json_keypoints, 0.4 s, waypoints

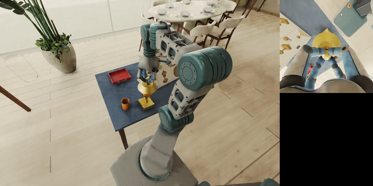R 403 -195 270, 0 0 -100, 7 100 0, 19, tips 0 -18 157, 19 0 157, 0 20 157, -19 0 157. Base. Camera 4 120 743, 54 -35 -77, -55 -84 0
{"arm": {"points": [403.8, -194.9, 389.9, 402.2, -215.0, 269.9, 404.8, -175.6, 269.8], "thumb": [0.0, -18.2, 156.9], "index": [19.0, 0.0, 157.4], "middle": [0.0, 20.2, 156.7], "ring": [-19.5, 0.0, 157.2]}, "base": [0.0, 0.0, 0.000]}

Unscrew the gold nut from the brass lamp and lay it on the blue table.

{"arm": {"points": [404.3, -194.0, 391.9, 413.4, -202.8, 272.0, 395.3, -186.2, 271.9], "thumb": [0.0, -4.1, 149.8], "index": [-3.2, 0.0, 145.0], "middle": [0.0, 0.3, 145.6], "ring": [2.5, 0.0, 144.9]}}
